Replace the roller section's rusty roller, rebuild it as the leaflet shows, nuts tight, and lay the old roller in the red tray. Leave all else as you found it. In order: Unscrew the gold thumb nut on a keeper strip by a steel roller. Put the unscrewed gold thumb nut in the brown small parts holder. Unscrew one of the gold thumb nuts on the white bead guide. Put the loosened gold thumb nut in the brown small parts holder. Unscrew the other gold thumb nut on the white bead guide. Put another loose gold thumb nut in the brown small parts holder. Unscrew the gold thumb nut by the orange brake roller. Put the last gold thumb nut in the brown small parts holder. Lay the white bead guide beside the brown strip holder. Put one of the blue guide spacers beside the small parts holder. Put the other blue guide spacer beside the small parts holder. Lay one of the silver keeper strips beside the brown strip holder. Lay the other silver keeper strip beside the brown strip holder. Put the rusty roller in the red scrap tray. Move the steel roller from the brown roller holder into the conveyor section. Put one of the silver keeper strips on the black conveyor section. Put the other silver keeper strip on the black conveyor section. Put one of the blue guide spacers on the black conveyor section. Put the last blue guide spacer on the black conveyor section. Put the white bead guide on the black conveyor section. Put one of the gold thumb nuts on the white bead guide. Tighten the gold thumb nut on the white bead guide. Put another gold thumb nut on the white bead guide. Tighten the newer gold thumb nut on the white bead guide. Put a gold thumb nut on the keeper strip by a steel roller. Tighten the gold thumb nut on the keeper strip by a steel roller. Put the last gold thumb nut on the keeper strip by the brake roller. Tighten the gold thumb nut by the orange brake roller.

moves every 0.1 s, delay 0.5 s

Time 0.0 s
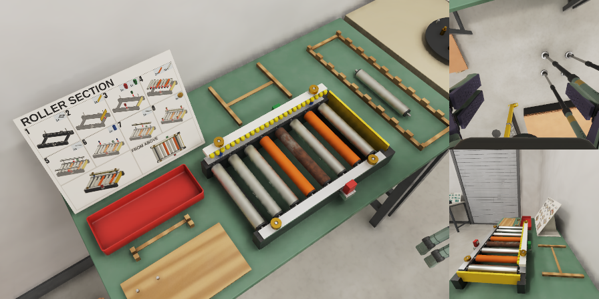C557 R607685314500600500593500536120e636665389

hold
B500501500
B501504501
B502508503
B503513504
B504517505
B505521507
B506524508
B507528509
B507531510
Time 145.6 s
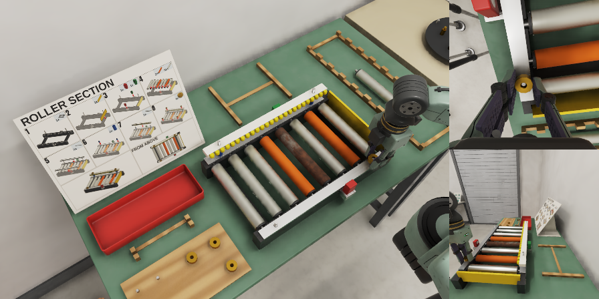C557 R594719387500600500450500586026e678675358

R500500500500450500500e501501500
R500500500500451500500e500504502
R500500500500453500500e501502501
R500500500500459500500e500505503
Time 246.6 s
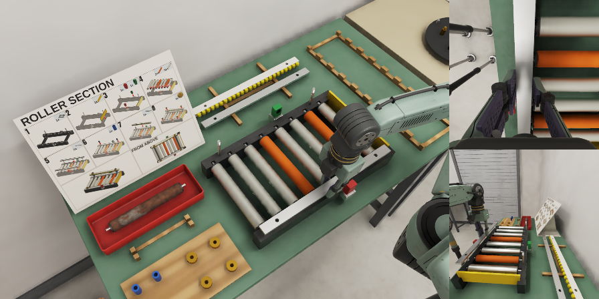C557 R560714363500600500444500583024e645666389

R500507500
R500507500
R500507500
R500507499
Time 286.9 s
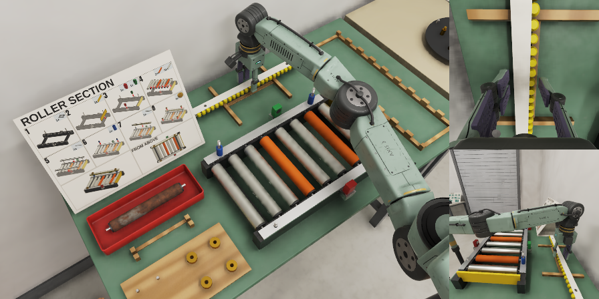C557 R512732468500600500556500417046e573683401

R500500500500500500474
hold
hold
hold
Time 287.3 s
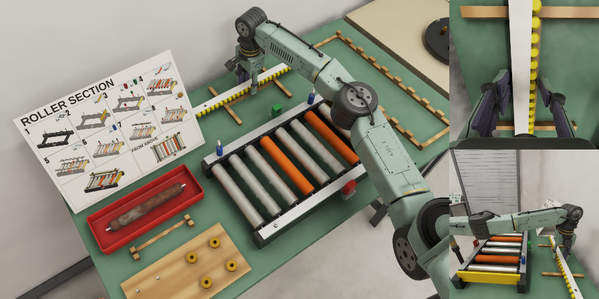C557 R512735467500600500556500417046e573684401

hold
hold
hold
hold
hold
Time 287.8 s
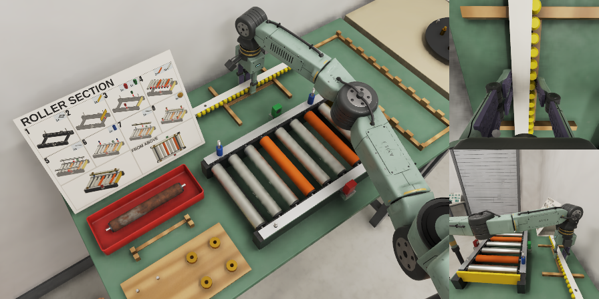C557 R512735467500600500556500417034e573684401

hold
R500491500
R501481499
R503470496
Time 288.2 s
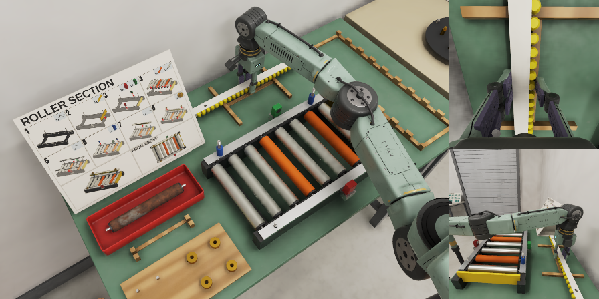C557 R512735467500600500556500417034e573684401

R506465491
R511467484e527480504
R515474478
R518476474
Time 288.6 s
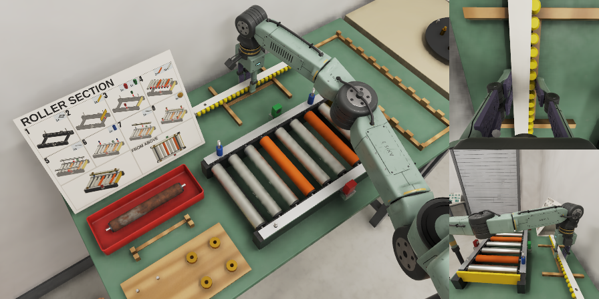C557 R512732467500600500556500417034e573683401

R518477474
R517476474e531485498
R517478473
R515479472
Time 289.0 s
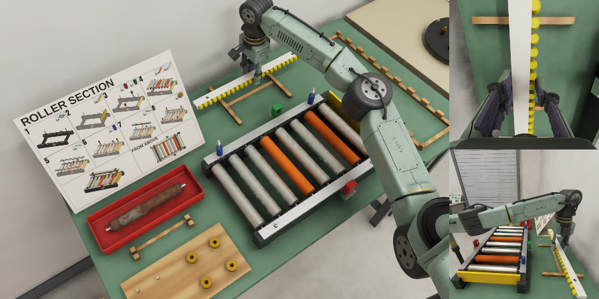C557 R516719462500600501556501417034e579676402

R511481470
R506485466e518489495
R502489464
R498492463
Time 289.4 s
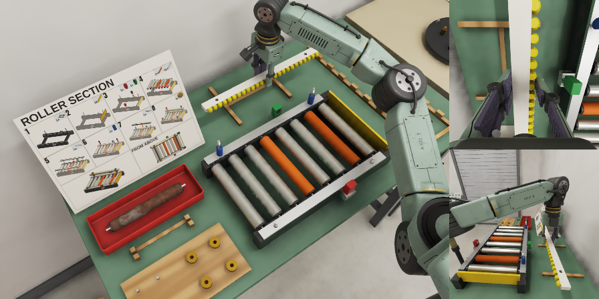C557 R524709451500600501556501417034e596670403

R495495463
R494497462
R494498463e503494498
R495503475
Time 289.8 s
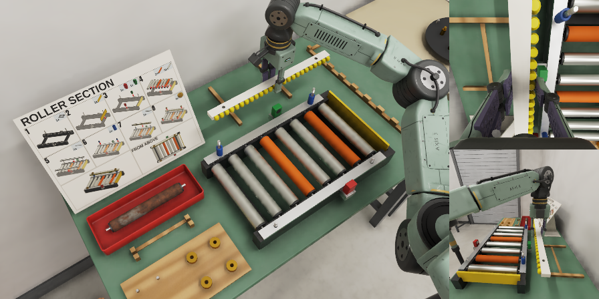C557 R528702437500600501556501417034e607665401

R497508487
R498507496
hold
hold
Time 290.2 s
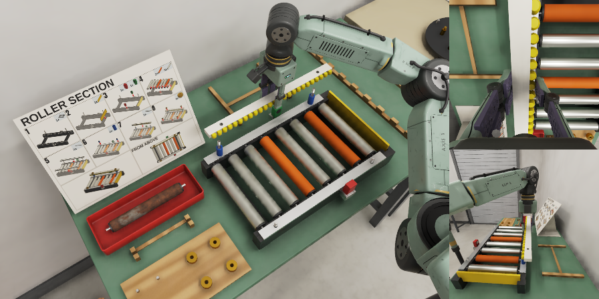C557 R526700421500600501556501417034e611663400

hold
R500501500
R500503499
R499505499
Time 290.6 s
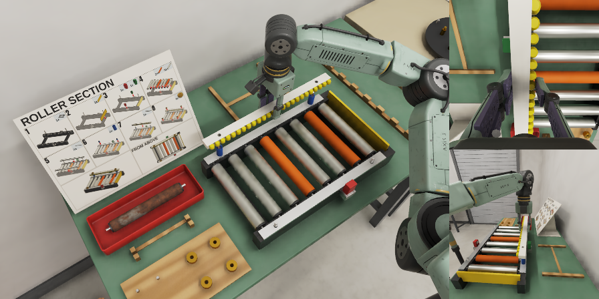C557 R525702416500600500556500417034e612663400

R499506500
R500507500
R500507499
R500506499
R500506500
